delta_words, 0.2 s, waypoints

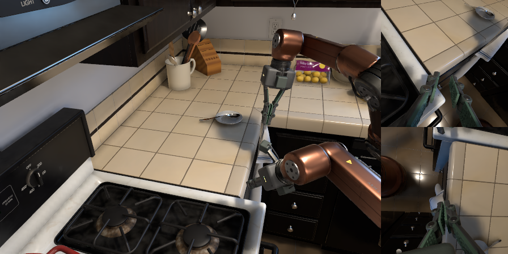R 240 555 946, -18 98 -12, -98 -19 -3, 1. L 169 644 718, -25 74 63, 93 0 37, 26. Camera 719, -3 52 85, 100 5 0

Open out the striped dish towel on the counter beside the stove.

R right 28 up 26 near 9 tipaway 2 ccw 9 tipleft 1 close 1 L right 0 tipaway 0
